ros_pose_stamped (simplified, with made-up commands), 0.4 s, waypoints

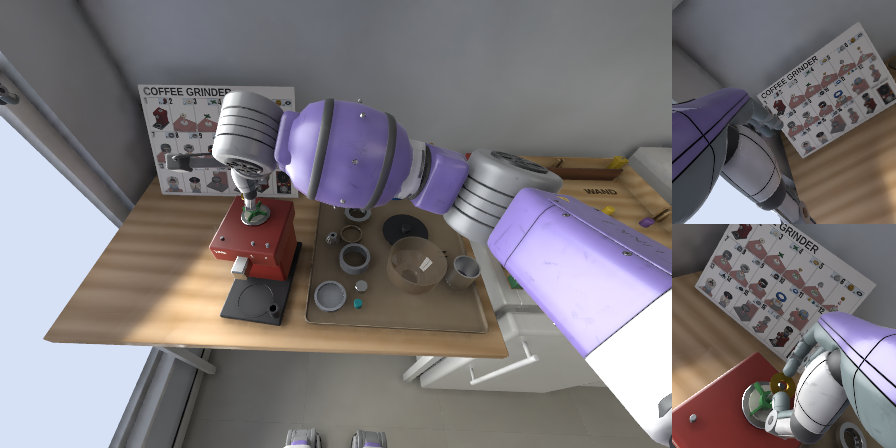R 425 170 225, -3 14 -99, 97 25 1, 11, tips 18 28 107, 18 64 109, 6 44 65, -10 43 57. L 359 449 410, 9 0 -100, -100 0 -9, 96, tips 15 12 123, 21 -106 124, 4 -106 125, -13 -107 122. Base. Head 1 51. Camera 77 2 580, 63 1 -78, 2 -100 0
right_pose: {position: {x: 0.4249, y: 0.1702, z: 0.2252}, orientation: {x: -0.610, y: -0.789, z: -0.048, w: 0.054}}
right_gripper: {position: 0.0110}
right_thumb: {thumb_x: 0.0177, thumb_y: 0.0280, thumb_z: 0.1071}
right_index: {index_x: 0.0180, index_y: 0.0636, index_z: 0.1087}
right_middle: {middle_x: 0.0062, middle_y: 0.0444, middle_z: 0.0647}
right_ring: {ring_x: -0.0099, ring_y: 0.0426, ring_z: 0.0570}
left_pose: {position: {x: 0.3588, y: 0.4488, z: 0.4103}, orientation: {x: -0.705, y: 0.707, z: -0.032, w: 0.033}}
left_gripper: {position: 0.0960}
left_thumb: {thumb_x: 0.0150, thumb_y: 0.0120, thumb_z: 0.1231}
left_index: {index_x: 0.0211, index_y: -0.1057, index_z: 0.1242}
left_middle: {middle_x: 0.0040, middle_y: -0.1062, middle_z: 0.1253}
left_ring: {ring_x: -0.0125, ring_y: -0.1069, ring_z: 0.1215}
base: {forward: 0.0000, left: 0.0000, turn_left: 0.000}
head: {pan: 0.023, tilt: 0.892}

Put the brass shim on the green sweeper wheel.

right_pose: {position: {x: 0.4258, y: 0.1704, z: 0.2139}, orientation: {x: -0.610, y: -0.789, z: -0.047, w: 0.054}}
right_gripper: {position: 0.0000}
right_thumb: {thumb_x: 0.0180, thumb_y: 0.0309, thumb_z: 0.1052}
right_index: {index_x: 0.0188, index_y: 0.0582, index_z: 0.1060}
right_middle: {middle_x: 0.0062, middle_y: 0.0444, middle_z: 0.0648}
right_ring: {ring_x: -0.0099, ring_y: 0.0426, ring_z: 0.0571}
left_pose: {position: {x: 0.3588, y: 0.4489, z: 0.4103}, orientation: {x: -0.705, y: 0.707, z: -0.032, w: 0.033}}
